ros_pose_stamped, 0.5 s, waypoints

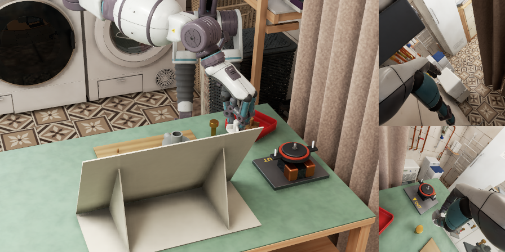R 828 -57 150, 0 0 -100, 75 66 0, 0, tips 21 44 152, 24 74 154, 9 55 79. L 572 776 200, 0 0 -100, -100 0 0, 119, tips 21 13 152, 30 -130 154, 6 -130 154. Camera 2231 -368 1035, -84 11 -53, 12 99 2
right_pose: {position: {x: 0.8277, y: -0.0568, z: 0.1499}, orientation: {x: -0.413, y: -0.911, z: 0.000, w: 0.002}}
right_gripper: {position: 0.0004}
right_thumb: {thumb_x: 0.0214, thumb_y: 0.0436, thumb_z: 0.1521}
right_index: {index_x: 0.0241, index_y: 0.0735, index_z: 0.1539}
right_middle: {middle_x: 0.0088, middle_y: 0.0553, middle_z: 0.0788}
left_pose: {position: {x: 0.5722, y: 0.7756, z: 0.1997}, orientation: {x: -0.707, y: 0.707, z: 0.001, w: 0.000}}
left_gripper: {position: 0.1190}
left_thumb: {thumb_x: 0.0214, thumb_y: 0.0135, thumb_z: 0.1519}
left_index: {index_x: 0.0300, index_y: -0.1296, index_z: 0.1536}
left_middle: {middle_x: 0.0058, middle_y: -0.1301, middle_z: 0.1545}

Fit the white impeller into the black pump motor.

right_pose: {position: {x: 0.8594, y: 0.0627, z: 0.1489}, orientation: {x: -0.455, y: -0.890, z: -0.001, w: 0.001}}
right_gripper: {position: 0.0000}
right_thumb: {thumb_x: 0.0254, thumb_y: 0.0616, thumb_z: 0.1461}
right_index: {index_x: 0.0271, index_y: 0.0559, index_z: 0.1477}
right_middle: {middle_x: 0.0088, middle_y: 0.0554, middle_z: 0.0788}
left_pose: {position: {x: 0.5721, y: 0.7756, z: 0.1990}, orientation: {x: -0.707, y: 0.707, z: 0.000, w: 0.000}}
